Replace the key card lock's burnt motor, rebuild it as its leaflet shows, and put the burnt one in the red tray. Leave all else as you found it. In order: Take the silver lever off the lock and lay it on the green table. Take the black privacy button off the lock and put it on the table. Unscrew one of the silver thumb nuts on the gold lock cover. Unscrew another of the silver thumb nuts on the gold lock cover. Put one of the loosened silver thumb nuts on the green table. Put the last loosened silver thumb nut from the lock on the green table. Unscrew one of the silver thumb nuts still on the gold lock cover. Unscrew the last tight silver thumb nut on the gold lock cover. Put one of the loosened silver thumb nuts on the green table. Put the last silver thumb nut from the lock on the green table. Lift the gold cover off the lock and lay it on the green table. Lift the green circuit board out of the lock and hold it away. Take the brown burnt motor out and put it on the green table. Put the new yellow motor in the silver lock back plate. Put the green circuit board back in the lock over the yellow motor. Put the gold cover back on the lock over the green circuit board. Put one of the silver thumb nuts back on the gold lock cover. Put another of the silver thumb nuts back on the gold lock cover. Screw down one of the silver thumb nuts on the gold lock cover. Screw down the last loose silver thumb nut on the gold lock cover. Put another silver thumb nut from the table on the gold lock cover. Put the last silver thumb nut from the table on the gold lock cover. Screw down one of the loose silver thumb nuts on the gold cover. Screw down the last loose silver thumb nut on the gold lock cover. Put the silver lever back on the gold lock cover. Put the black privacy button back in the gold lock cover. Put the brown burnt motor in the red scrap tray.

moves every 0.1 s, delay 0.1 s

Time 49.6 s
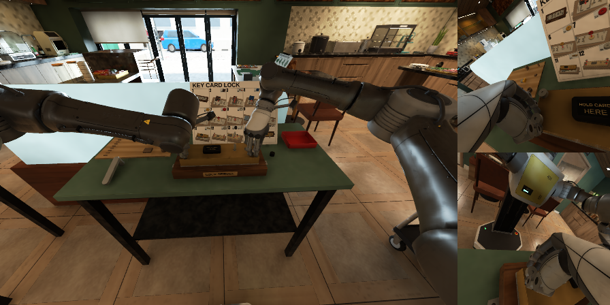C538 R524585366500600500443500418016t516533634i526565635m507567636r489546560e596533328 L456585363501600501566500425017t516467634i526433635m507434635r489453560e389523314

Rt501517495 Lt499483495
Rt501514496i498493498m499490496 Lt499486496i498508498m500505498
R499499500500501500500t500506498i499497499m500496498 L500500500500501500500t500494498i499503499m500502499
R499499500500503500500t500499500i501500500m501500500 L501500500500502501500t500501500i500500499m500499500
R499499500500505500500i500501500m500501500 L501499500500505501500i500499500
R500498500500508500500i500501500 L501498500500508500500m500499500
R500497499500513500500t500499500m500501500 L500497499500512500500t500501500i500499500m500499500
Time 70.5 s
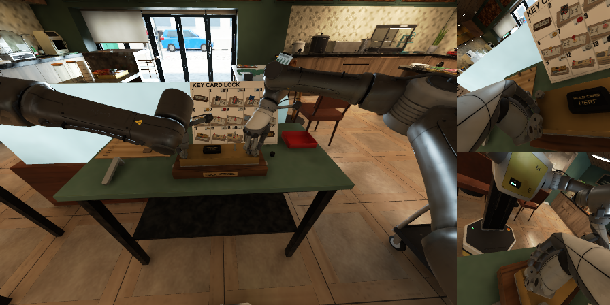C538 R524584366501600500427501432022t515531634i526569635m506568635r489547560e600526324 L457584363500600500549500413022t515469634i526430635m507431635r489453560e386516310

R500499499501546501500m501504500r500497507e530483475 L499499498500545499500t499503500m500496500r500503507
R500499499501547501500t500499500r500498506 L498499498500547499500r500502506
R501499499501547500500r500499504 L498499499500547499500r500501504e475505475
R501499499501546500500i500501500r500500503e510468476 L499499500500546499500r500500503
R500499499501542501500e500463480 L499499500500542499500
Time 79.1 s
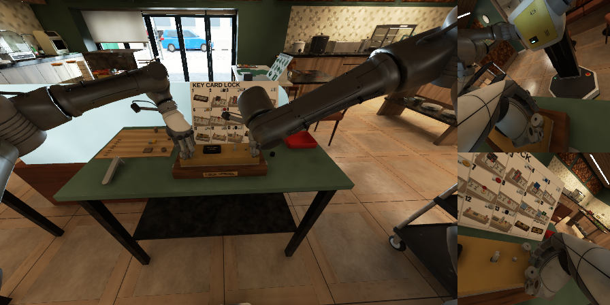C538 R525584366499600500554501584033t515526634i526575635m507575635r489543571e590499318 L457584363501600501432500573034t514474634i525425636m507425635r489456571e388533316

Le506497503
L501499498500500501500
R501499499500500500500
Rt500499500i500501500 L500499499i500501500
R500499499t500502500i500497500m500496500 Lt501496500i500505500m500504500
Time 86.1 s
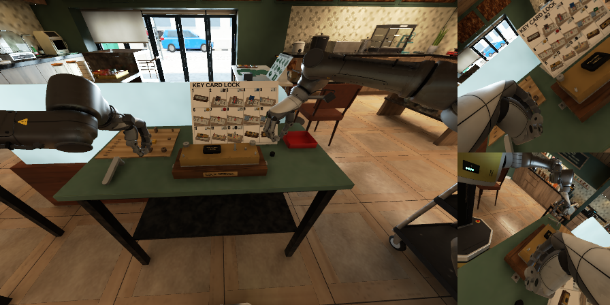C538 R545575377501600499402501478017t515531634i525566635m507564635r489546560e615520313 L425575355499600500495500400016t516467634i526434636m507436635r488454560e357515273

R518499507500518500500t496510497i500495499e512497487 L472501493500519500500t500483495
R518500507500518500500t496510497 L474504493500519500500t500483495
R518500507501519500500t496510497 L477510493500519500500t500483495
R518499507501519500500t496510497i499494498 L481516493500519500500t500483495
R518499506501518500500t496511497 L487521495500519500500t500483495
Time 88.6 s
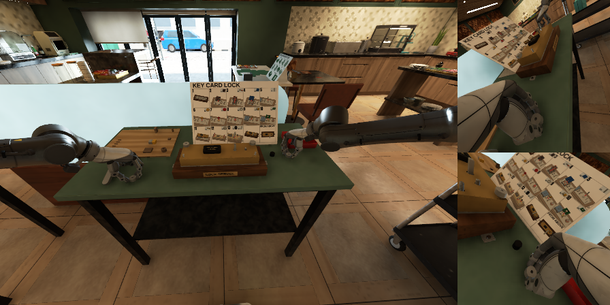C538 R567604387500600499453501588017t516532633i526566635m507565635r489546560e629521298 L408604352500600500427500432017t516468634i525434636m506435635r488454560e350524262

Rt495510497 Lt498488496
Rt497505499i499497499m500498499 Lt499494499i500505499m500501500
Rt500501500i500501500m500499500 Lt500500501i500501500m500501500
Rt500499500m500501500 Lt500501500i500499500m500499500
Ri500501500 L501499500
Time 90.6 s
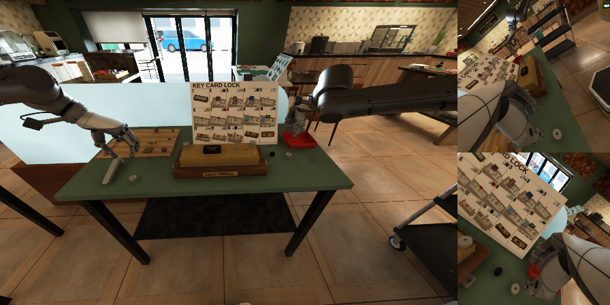C538 R562574387499600500498500600034t514525634i526576636m507576635r489543571e626508295 L411576354500600501403500474035t514475634i525423635m507424635r489457571e354518268

R463494496500518499500 L524489514499520500500
R463498496500518500500 L527494515499519500500
R464497495500518500500e461487525 L528497514500519500500
R465497494500518500500e457486524 L528499514500519500500e525503539
R464498494500518500500 L527499514500519500500e528503540
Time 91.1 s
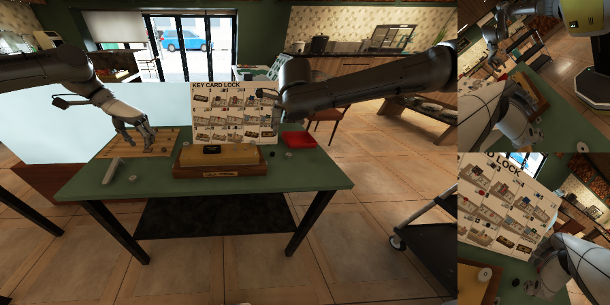C538 R543572384499600500532500595034t514525634i526576636m507576635r489543571e609502307 L424572361500600500401500511035t514475634i525423635m507424635r489457571e363519286

R464501496499518499500 L528500514500519501500e529505538
R465504496499518499500 L528500514500519501500e531506537
R471507496500514500500 L527500513500519500500e533505535
R482512497500508500500 L528498514500519500500
R493512499 L529498514500519500500
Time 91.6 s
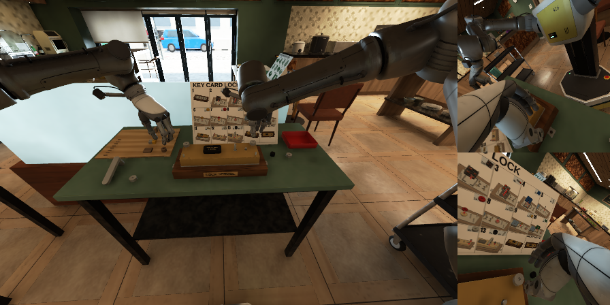C538 R526574382499600500558500581034t514525634i526576636m507576635r489543571e587497318 L439572369500600499411500546035t514475634i525423635m507424635r489457571e379520305

L529498515500519501500
R501501499 L527500515501519501500
L527502514501519500500
L523507512500516500500
L516513508500509501500
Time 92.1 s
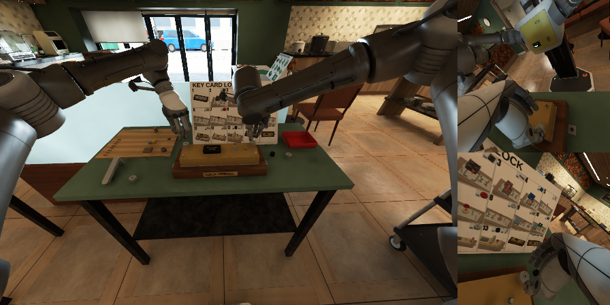C538 R524577382500600500559501580034t514525634i526576636m507576635r489543571e584499320 L453573377501600500433501574035t514475634i525423635m507424635r489457571e399524320

L509513504501503501500e516506508
L503506501
hold
hold
R500499499
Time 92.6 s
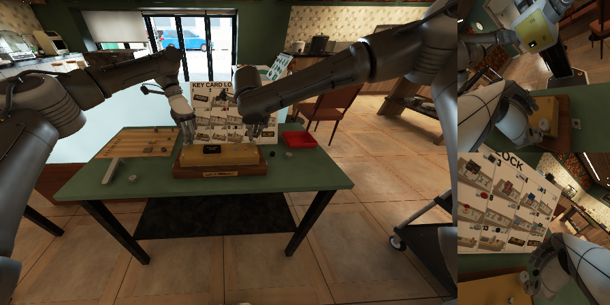C538 R524576382500600500559501580034t514525634i526576636m507576635r489543571e584499320 L456577380500600500437500577035t514475634i525423635m507424635r489457571e407526324

R500505499 L500504499
R500514498 L499513498
R499519498501500500500 L498519498
R499518498 L498517499
R499511498 L499510499
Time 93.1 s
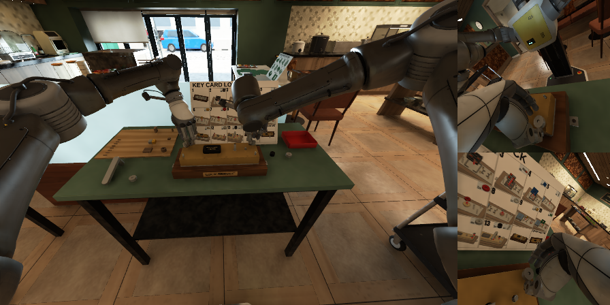C538 R524583382500600500559500581034t514525634i526576636m507576635r489543571e584501321 L456583379500600500436500577035t514475634i525423635m507424635r489457571e406529324

R500504498 L500504499
hold
L500499498
hold
hold
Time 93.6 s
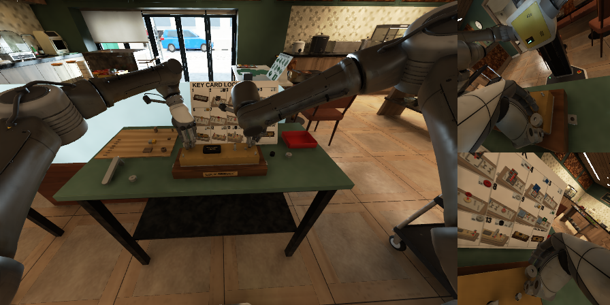C538 R524585382500600500559500580034t514525634i526576636m507576635r489543571e584503323 L456585379500600500436500577035t514475634i525423635m507424635r489457571e405531324

Rt500502501i500496500m499497501 L500499499500499499500t500497500i500502500m500503500
Rt501504501i500494500m499496501 Lt501496500i500504500m500505500
Rt501505500i500494500m500495500 Lm500505500
R500499500500499500500t501506500i500494500m500494500 Lt501497500i500504500m500505500
R500499500500498500500t501505500i500494500m500494500 L501500499500499500500t500497500i501504500m500505500
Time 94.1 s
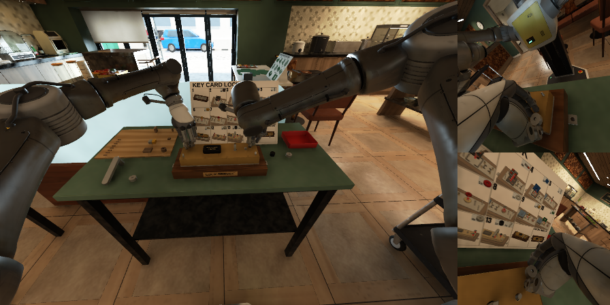C538 R524585382500600500559500581024t515530634i526570636m507571635r489543571e584503322 L456585380500600500436500577027t515471634i525427635m506429635r489457571e405531324

R500498499500498500500t501504500i500494500m500495500 L501500499500498500500t500497500i501504500m500505500
R500498499500497500500t500500499i499499500 L500499499500497500500t500497500i500504500m500505500
R500499499500495500500t501509497i498494498m500496498r500500499 L500498499501495500500t500497500i500504500m500501500
R500499498500491500500t502518494i498490496m499492496r500500497 L500499499501490500500t500499500i500505500e494497497
R500498498500485500500t502524492i498487495m499489495 L499499498500485500500t500493498i499503499m500505498
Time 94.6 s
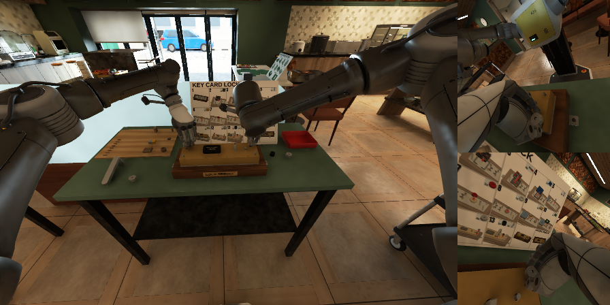C538 R524585382500600500553500585018t516532634i526567636m507566636r489543570e585503322 L456585380500600500431500572019t515468634i526432636m507433636r489457571e403531323

R500498498500476500500t502523492r500500497e520504494 L499499498500476500500t501486496i498506498m500509496r500500497
R500498499500468501500t502522493r500500497 L500499498500468499500t502478493i498509496m499513494
R501498499500464501500t502522493r500500497 L499498498500464499500t502479493i498510497r500500497e470491481
R501498499500463501500t502521493r500500497 L499498498500463499500t502478493r500500497
R501498499500463501500t501521493r500501497e526507488 L500498498500463499500t502479493r500500497e475484478
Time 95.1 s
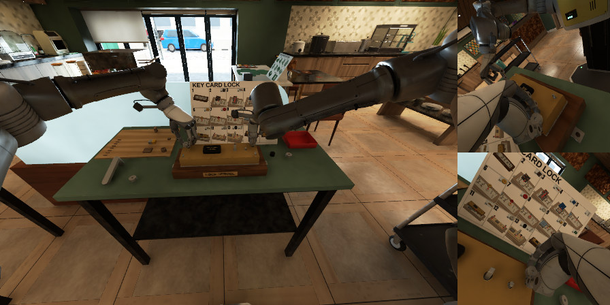C538 R524585382500600499504501600015t516534634i526566635m506566635r489543565e598506318 L456586380500600500404500528016t516466634i525433635m506435635r489457567e391527316

R501498499500464501500t501521493r500501497 L500498498501463499500t502479493i499511496r500500497
R501498499501464501500t501521493 L499498498501463499500t501479493r500499497
R501499499500463500500t501521493r500501498 L499499499501463500500t501479493m500511496r500499497e491473481
R501499499500463500500t501521493 L499499499500463500500t501479493r500499497
R501499500500464501500t501521493r500502499 L500499499501464499500t501479493r500499498e509460486
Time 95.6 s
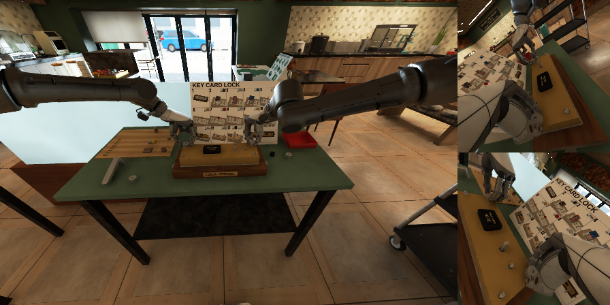C538 R524585382501600499440501580015t516535634i526566635m506566635r489545561e608508312 L455586380499600500408499461016t516466634i526433635m506435635r489456562e381515305

R501499500500466501500t501521493 L500499499501466500500t501479493r500499499
R500499500500469500500t500521493 L500498499501468500500t501479493r500498499
R500499500500468500500t500521493 L501499499500468500500t501479493e507487497
R499499500500465500500t500521493 L501499498500466500500t501479493
R499499500499464500500t500521493 L500499499501464499500t501479493
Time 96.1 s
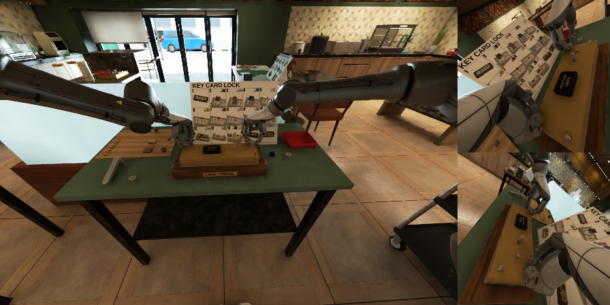C538 R524585383501600501405501530015t516534634i526566635m506566635r489546561e608514315 L455586380500600499449499414016t516466634i526434635m506436635r489453560e386498299

R499499499499463500500t500521493e481528522 L501499499501463499500t501479493
R499499499499463500500t500522492 L501499499501463500500t501479493
R499499499499463500500t500522492 L501499499500464501500t501479493e524495515
R499499499499463500500t500522492 L501499499500464500500t501478493
R499499499499463500500t500521493e461513521 L501499499500463500500t501478493e534492517
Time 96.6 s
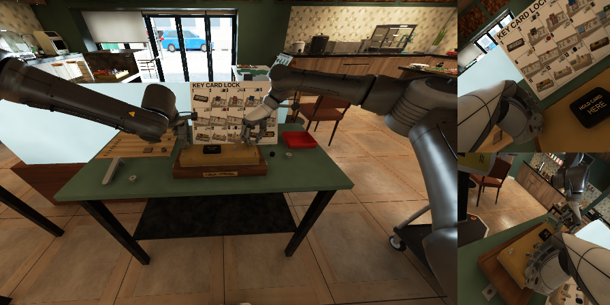C538 R523585382500600501407501463015t516534634i526565635m506565635r489546561e600527325 L455585379501600500514500401016t516467634i526434635m506436635r489453560e391499303

R498499499499463499500t500521493 L501499500500463501500t501478492
R499499499500463499500t499521493 L501499500499463501500t501478492
R499499499500473499500t499521492 L501499499499473501500t501478492i498509497m501509496
R499499499499488499500t499521493 L501499499500488501500t501477492
Rt499521493 L501499500500497501500t501477492
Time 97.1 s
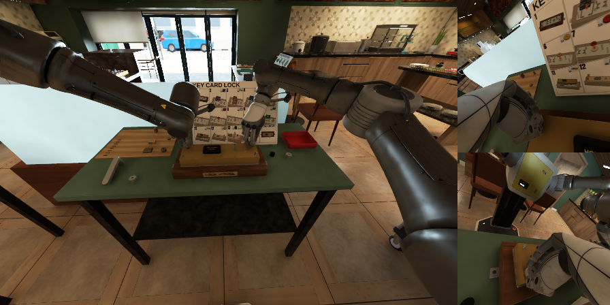C538 R523585382500600501442501418015t516534634i526565635m506565635r489546561e583533333 L455585379501600501565500424016t516467634i526434635m507436635r489453560e406495310

Rt499521493 L501499500t501477492
Rt499521493 L500499499500500500500t501478492
Rt499521493 Lt501477492
Rt499521493 Lt501478492
Rt499521493 Lt501478492
Rt498521493 Lt501478492
Rt498521493 L500499499500500500500t501478492
Rt498521493 Lt501478493
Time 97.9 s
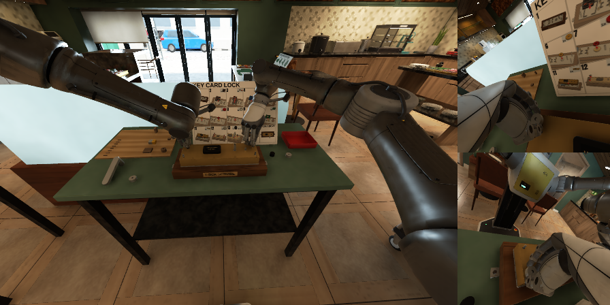C538 R523585382501600500443501418015t516534634i526565635m506565635r489546561e582533333 L455585379500600501566501425016t516467634i526434635m507436635r489453560e407495310

Rt498521493 Lt501478493
Rt498521493 Lt501478493
Rt498514496i498492498m501494498 Lt500485495i499506498m499506497
R499499499500501500500t500503499i500498499m500499499 L501499500499501500500t500496499i500501499m500501499
R499499499500503500500t500499500i500501500m499500500 L501499500499503500500t500501500i500499500m500499500
R499499498501506500500m499501500 L501498500499506500500
R499498498501510500500i499501500m500501500 L501498499499510500500i500499500
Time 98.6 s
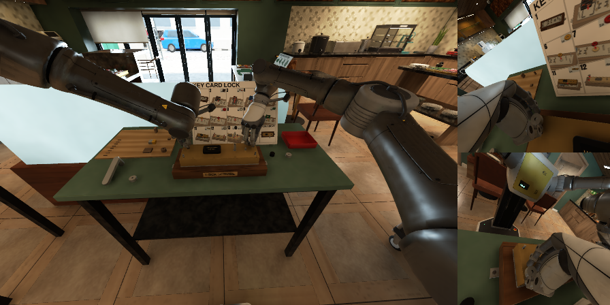C538 R523585382501600500441501419018t516532634i527566635m506566635r489546561e582533333 L455585379500600501565500424019t515469634i526433635m507435635r489453560e406496310

R500497498500515500500t500500499m500502500 L500498499500515500500t500500499i500499500m500499500
R500496498500521501500t500498500i500503500m500504500 L500497499500521500500t500503500i500496500m500497500
R500497498500532501500t499494500i500508500m501508500r500498504e529493487 L500498498500533500500t499506500i500493500m500490499r500502504e472507488
R501498499500542501500t499494500i500507500r500497507 L499498498500542500500r500503507
R501498499500546501500r500497507e538484478 L499499498500546499500t500502501m500495500r500503507e465512484
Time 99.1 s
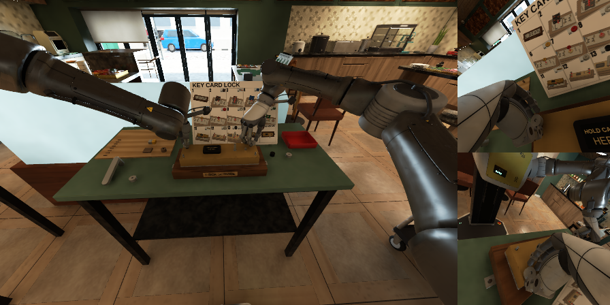C538 R523584382501600500417501445026t515528634i526571636m506571635r489546562e593530329 L456585379500600500533500406027t515472634i526429635m507430635r489454561e397497306

R500499499501547501500t500499500r500499506 L499499499500546499500t500499500r500501506
R500499499501546501500t500501500 L498500499500546499500r500500504
R501499498501544501500t500502500e516470478 L498499499500544499500i499500501e494497492
R501498498501539501500r500500501 L499498500500539499500
R500498498501534501500e497465486 L500497501501534499500r500500501e494513505
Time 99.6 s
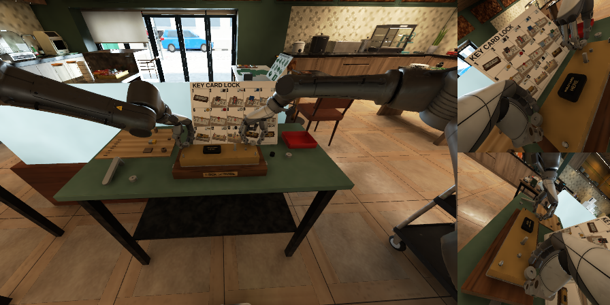C538 R523584383502600499404502526033t514525634i526575635m506575635r489543570e608518317 L455585379499600499451499413033t515474634i526425635m507425635r489456570e385499299

R500499499501533501500 L501499501501532499500e482539511
R499499499501534500500 L499501500500533499500e480554515
R499500498501535500500e497495499 L498500499499535500500
R500499499501538500500 L499499498499539500500
R501499500501543500500 L502498498499544500500
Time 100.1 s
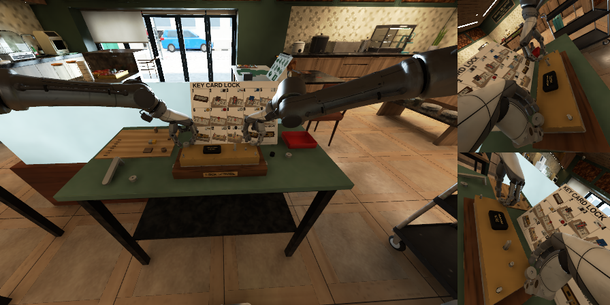C538 R524584382501600498438502579033t515526634i526575635m506575635r489543571e607504311 L455585380500600501409500459032t515474634i525425636m507425635r489456571e379516304

R500499499501546500500 L502499498499546500500
R499499499501546500500e468493516 L501500499499547500500
R500499499501547499500 L500500499499547501500
R500499499500547498500 L500500498499547501500e548513531
R500499499500539498500 L501501498499540502500
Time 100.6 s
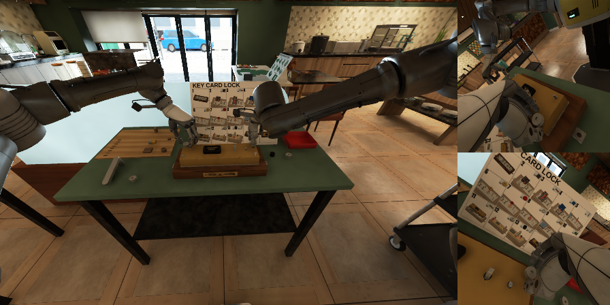C538 R524584382498600500518501598033t515526634i526575635m506575635r489543571e596503317 L456585380501600501409501541032t515474634i525425636m507425635r489456571e391531317

R500501498500529498500 L501502498499529502500
R500501498500517499500 L501502498499517502500e525501511
R500500499500507499500
hold
hold
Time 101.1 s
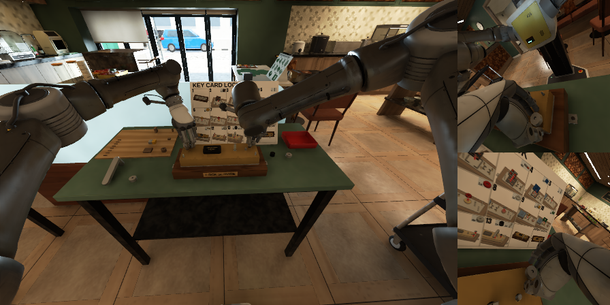C538 R524585382499600500560500580033t515526634i526575635m506575635r489543571e583501322 L456586380501600500436501577032t515474634i525425636m507425635r489456571e404532324

hold
hold
Rt500502500i500498500m500498500 Lt500499500i500503500m500502500
R500499499500499500500t501505500i500495500m500495500 L500498498t501496501i500506500m500505500
Ri500495500 Li500506500m500505500
R500499500500499500500t501504500i500495500m500495500 L501498498500499500500t501496500i500506500m500505500
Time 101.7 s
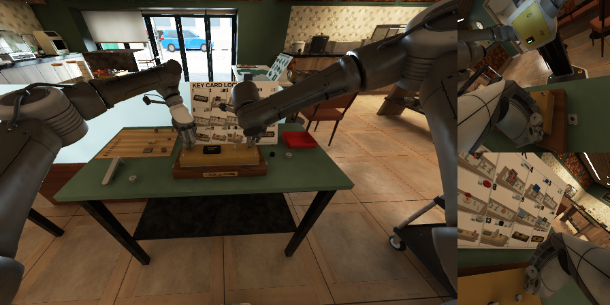C538 R524585382499600500559500581028t515528634i526573636m506573635r489543571e583501322 L456586380500600500436500577029t515472634i525428636m507427635r489456571e405532324

R501499500500499500500t501503500i500495500m500495500 L501499499500498500500t501494500i500506500m500505500
R501499499500498500500t501503500i500495500m500495500 L500499499500498500500t501494500i500507500m500505500
R500499499500497500500t500499500i500494500m500495500e500500500 L500499499500497500500t500500499i500502499m500505500
R500500499500495500500t500503499i499498499m500499499e501500499 L500499499500495500500t501495498i499505498m500502499
R500500499500491500500t501510497i499496498m500496498r500501498 L499500499501491500500t501487496i499508497m500504497r500500498
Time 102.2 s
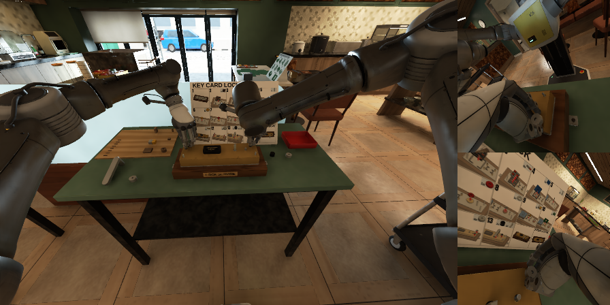C538 R524585383499600500557500582019t515531634i526566636m506567636r489543571e583501322 L456585379500600500434500575019t515469635i526434637m507433636r489456571e404532324

R500500498500485500500t502517495i498494497m500494496r500500497 L499499499501485500500t502481495i498511497m499507496r500500497
R500499499500476500500t501517495i499492497m500493497r500500497 L499499499500476500500t502480495m499508497r500500497e480495489
R500499499500468500500t501516495r500500497 L500499498500468500500t502482495r500500497
R501499499500464501500t501516496r500500497 L500499498500464499500t502482495i498512496m500508497r500500497
R501499499500463501500t501516495r500500497e531509489 L499499498501463499500t502482494r500500497e471489479
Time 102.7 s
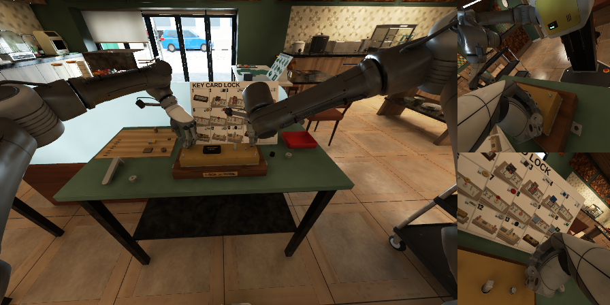C538 R524585383501600499524501597016t516533634i526565635m506566635r489544567e593503319 L456585380499600500412499547017t516467634i526434636m506434635r489456568e394529319

R500499499500463501500t501515495i498493498m500493497r500501497 L499500498501463499500t502481494i498511496r500499497
R500499499500464501500t501516495r500501497 L500500498501463499500t502481494r500499497
R501499499500464501500t501515496r500501497e516504491 L500500499500463499500t502481494r500499497e484478480
R501499499500463501500t501515496 L499500499500463499500t502481495r500499497
R501499499500464501500t501515495r500501498 L499500499501464500500t502481494
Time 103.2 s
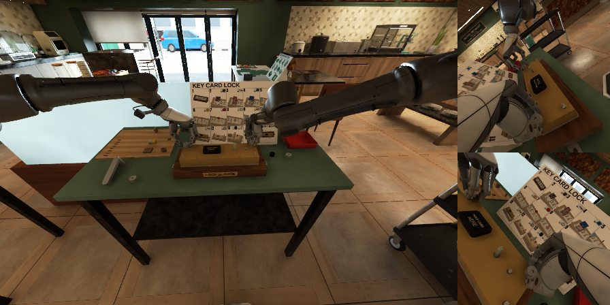C538 R524585383501600499457501590016t516534634i526566635m506566635r489545562e606506313 L456586380500600500402500480017t516467634i526435636m507434635r489455563e381520307

R501499500500466501500t500514495m500492497 L499500499501465500500t502482495r500499499e505465486
R500499500500467500500t500514496i499491497r500502499 L500499499501466500500t502482494
R500499500500467500500t500514496 L500499499501466500500t502482494e510474493
R500499500500466500500t500514496 L500500498501466500500t502482494e501495497
R500499499499464500500t500515496i498492498 L500500498501465499500t502482494
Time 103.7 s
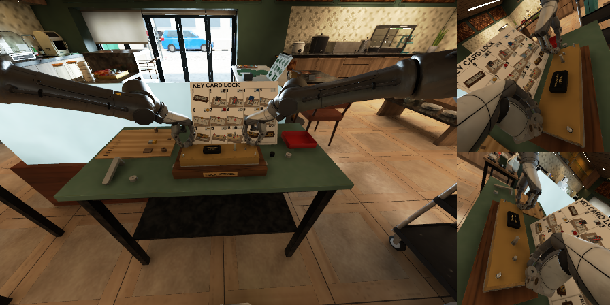C538 R524585383501600500411501546016t516534634i526566635m506566635r489547560e607509314 L455585380499600500434499425017t516467634i526434636m507434635r489454561e383503300

R499499499499463500500t500515496 L500500498501464499500t502482494
R499499500499463500500t500515495e481528522 L500499499501463500500t502482494
R500499500499464500500t500516495m500493497 L500499499500463500500t502482495
R499499499499463499500t500515495 L501500499500463500500t502482495
R499499499499463499500t500515495i498492497e465517522 L501500499500464501500t502482495e530493518
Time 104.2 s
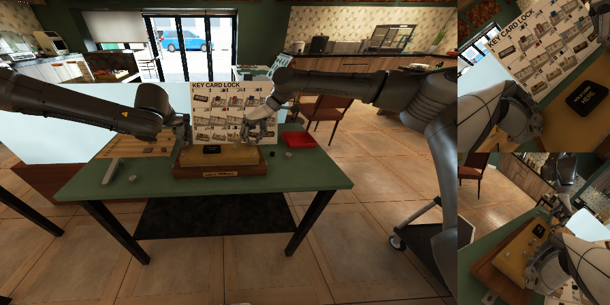C538 R523585383500600501402500481016t516534634i526566636m506566635r489547560e602524323 L455585379501600500495500400017t516467634i526434636m507434635r489454561e385504303

R499500499499463499500t500515495 L500500499500464501500t502481495
R499500499499464499500t500515495 L500500499499463501500t502481494
R499499499499464499500t500515495e457509517 L500500499499464501500t502481494e537494518
R499499499500474499500t500515495 L500500499499474501500t502481494
R499499499500488498500t500515495 Lt502481494m500507497
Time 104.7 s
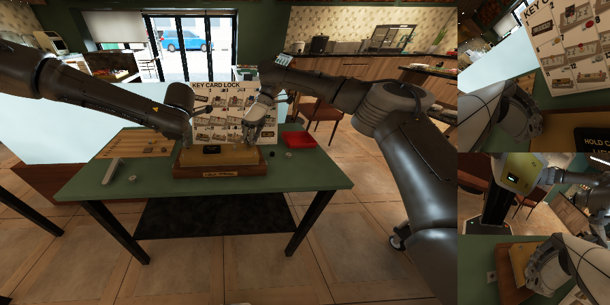C538 R523585383499600500435500424016t516534634i526566635m506566635r489547560e585531332 L455585379501600501559500419017t516468635i526435636m507434635r489454561e401500311

Rt500514496 L500499498t502481494
Rt500514496 L500500498500500501500t502481494
Rt500514496 Lt502481494
Rt500513497m500494498 Lt502483495i498510497m499506497
R500499499500501500500t500506499i499497499m500497499 L500500499500501500500t501492498i499504499m500503499
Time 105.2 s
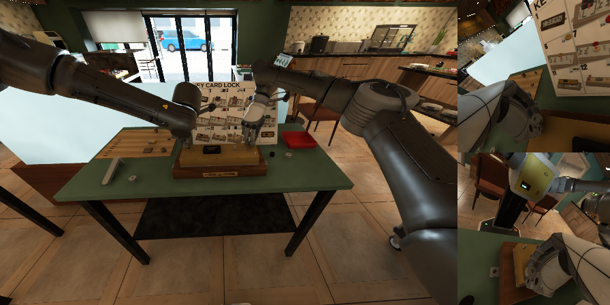C538 R523585382500600500444500417016t516534634i526566635m506566635r489547560e581532333 L456585379500600501566501425017t516467634i526435636m507434635r489454561e404500312

R500500499500503500500t500500499i500501500m500501500 L500500499500502500500t500501500i500501500m500501500
R499499499500506499500t500499500 L500499499500505500500i500500499m501500500
R499499499500508499500 L500499499500508500500t500501500i500500499m500499500
R500498498500512500500t500499500i500501500m500501500 L500498499500512500500t500501500i500499500
R501497498500517500500t500499500i500501500m500502500 L500497499500516500500t500502500i499498500m500498500
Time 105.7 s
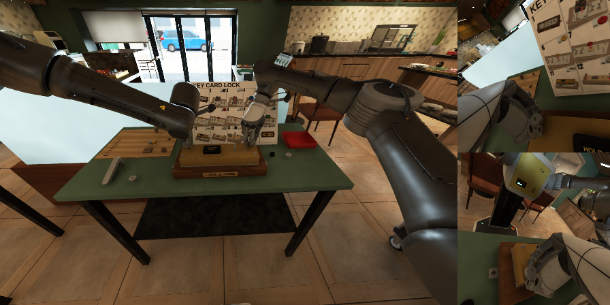C538 R523585383501600500437501422020t516532634i526568636m506567635r489547560e583531333 L456585379500600501561501420020t515469635i527433636m507433635r489454561e402500311

R501497498500527500500t499495499i500506499m500506500r500499502e523493490 L500497499500527500500t499505500i499494500m500495500r500501502e477505490
R500498499500538500500t499494500i499507499m500506500r500498505 L499498499500538499500t499505500i499492500m500493500r500502505
R500497498500545500500t499496500i499505500m500505500r500499506e538485479 L499498499500545499500t500503500i500494500r500502507e464511482
R501498498501547501500r500499506 L499499499500547499500i500498500r500501506
R501499498501546501500r500499505e529474475 L499499499500547499500r500501505
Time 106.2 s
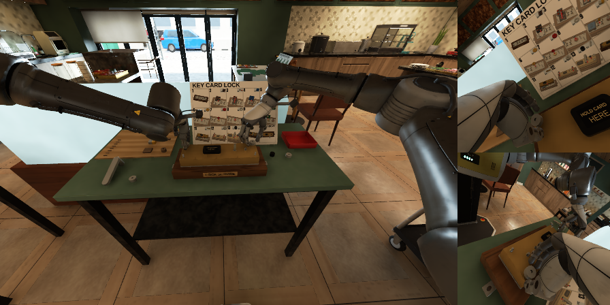C538 R523584383502600500405502468032t515526634i526575635m506574635r489545565e598526325 L456585379499600500508500400033t514474635i526425636m507426635r489456566e389503304

R501499499501546501500r500498504 L499499499500546499500
R500498499501543501500r500499503 L498498500500543499500r500500502
R500499498501539501500e499463483 L498498501501538498500t500499500
R500499499501536501500e486457486 L500498501501534498500e493521507
R500498498501534500500e485466490 L501499499500533499500e489540513
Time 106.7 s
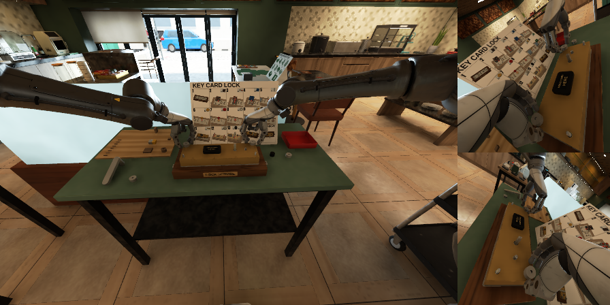C538 R524584383501600499412502547033t515526634i525575635m506575635r489544571e607509314 L455585380499600500433500426033t514474635i526425636m507425636r489457571e381504300

R499499497501533500500e497492497 L500499498499534500500
R499500498501534500500 L500499499500535500500
R501500500501539500500 L502498499500540500500
R500499499501545500500 L501499499499545500500
R499499499501547500500 L500499499499547500500e532527533
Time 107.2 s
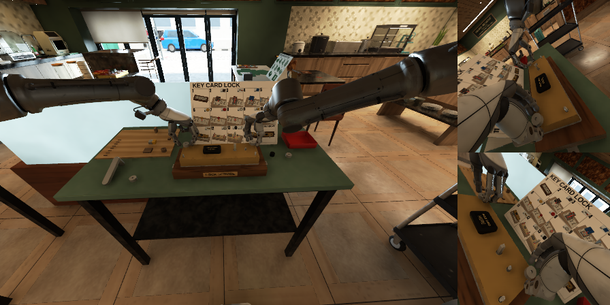C538 R524584383500600498459502591033t515526634i525575635m506575635r489544571e603502312 L455584380500600501402500482033t515474635i526425636m507425636r489456571e380522307

R499499499501546500500 L500500499499547501500
R499498499501546499500e456490516 L501499498499547501500
R500499499500544498500 L502500498499543501500
R500501499500534498500 L501501498499533502500e540507522
R500502499500522498500 L500503499499522502500e531499514
